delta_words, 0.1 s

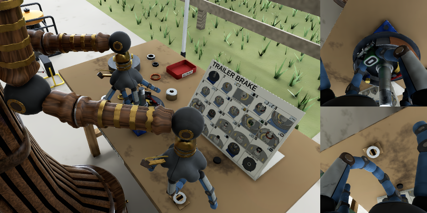R 69 701 411, 0 100 0, 56 0 83, 0, tips 0 -5 162, 116 0 177, 0 8 162, -115 0 177. L -125 692 788, 8 99 -12, -56 14 81, 36, tips 0 20 179, 146 0 157, 0 -36 186, -146 0 157. Base. Camera 797, 0 66 75, 100 0 0

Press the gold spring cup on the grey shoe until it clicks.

Rt500513488i500500500m500478481r500500500 L right 1 near 1 close 15t500494497i500500500m500513496r501500500 B500500500
